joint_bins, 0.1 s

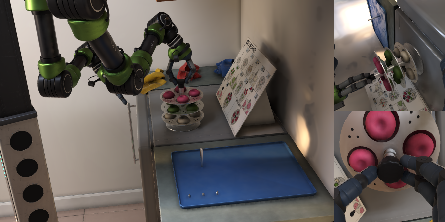R joints -43 29 82 -39 -98 -114, 539 121 1044, -1 0 -100, -84 54 1, 26, tips 0 -22 145, 12 21 147, -12 21 147. L joints 52 -9 107 34 -106 -136, 345 299 985, 18 -92 -35, 30 39 -87, 126, tips 0 75 145, 12 -74 147, -12 -74 147. Torso joints 747. Base. Camera -230 -1378 1704, 38 82 -42, 89 -45 -7

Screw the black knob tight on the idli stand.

128 130 124 127 121 139 23 128 128 128 128 128 128 128 128 128 128 128 128 128 128 128 255 128 128 128 128 128 128 128 128 128 128 128 128 128
